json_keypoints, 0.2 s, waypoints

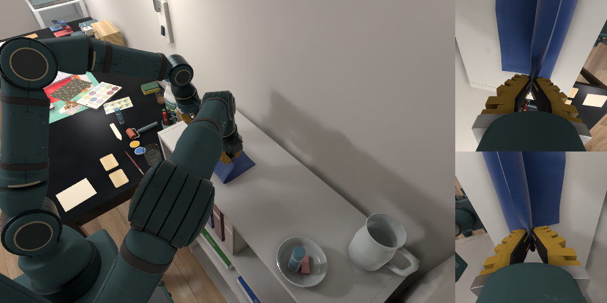R 569 80 77, 15 -1 -99, 99 -2 15, 2. L 571 275 78, 15 -1 -99, -99 2 -15, 2. Camera 250 -358 689, 39 55 -74, 80 -60 -2
{"right": {"points": [551.6, 80.5, 196.0, 558.4, 80.0, 75.7, 580.3, 79.5, 78.9]}, "left": {"points": [553.1, 275.4, 196.3, 560.5, 275.0, 76.1, 581.9, 274.5, 79.3]}}

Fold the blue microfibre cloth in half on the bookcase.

{"right": {"points": [571.7, 79.5, 166.6, 580.3, 78.8, 46.4, 602.6, 78.3, 50.2]}, "left": {"points": [572.3, 274.5, 168.0, 581.4, 273.9, 47.8, 603.3, 273.4, 51.6]}}
